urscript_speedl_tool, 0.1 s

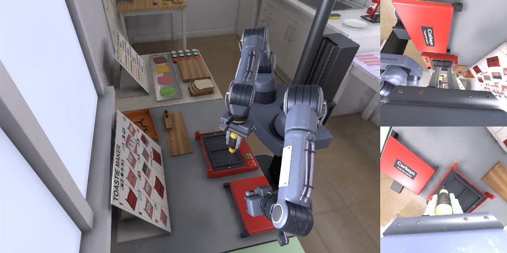R 161 675 620, -1 100 -2, -82 1 58, 29. L 197 684 403, -14 71 69, -98 0 -20, 18. Base. Camera 1691, -1 69 73, 100 1 0

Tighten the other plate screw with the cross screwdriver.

speedl(in_tool([-0.003, 0.004, -0.005, -0.01, 0.00, 0.61]), a=5) # right
rq_move(254) # right
speedl(in_tool([0.000, 0.000, 0.000, 0.00, 0.00, 0.00]), a=5) # left
rq_move(213) # left
set_base([0.000, 0.000, 0.00])
